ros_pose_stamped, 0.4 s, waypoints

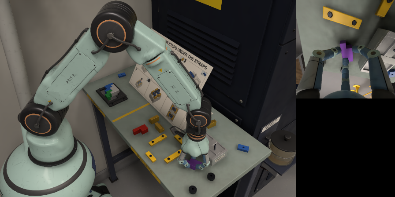R 383 -249 885, 0 0 -100, 99 -11 0, 28, tips 0 -20 146, 22 14 147, -17 9 146. Base. Camera 10 -697 1679, 32 69 -65, 89 -46 -4
pose: {position: {x: 0.3825, y: -0.2493, z: 0.8850}, orientation: {x: -0.744, y: -0.668, z: 0.000, w: 0.002}}
gripper: {position: 0.0280}
thumb: {thumb_x: 0.0000, thumb_y: -0.0204, thumb_z: 0.1461}
index: {index_x: 0.0222, index_y: 0.0136, index_z: 0.1468}
middle: {middle_x: -0.0170, middle_y: 0.0094, middle_z: 0.1456}
base: {forward: 0.0000, left: 0.0000, turn_left: 0.000}

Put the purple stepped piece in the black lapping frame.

pose: {position: {x: 0.3791, y: -0.2339, z: 0.9307}, orientation: {x: -0.720, y: -0.694, z: -0.001, w: 0.001}}
gripper: {position: 0.0130}
thumb: {thumb_x: 0.0000, thumb_y: -0.0121, thumb_z: 0.1427}
index: {index_x: 0.0102, index_y: 0.0056, index_z: 0.1408}
middle: {middle_x: -0.0083, middle_y: 0.0054, middle_z: 0.1413}
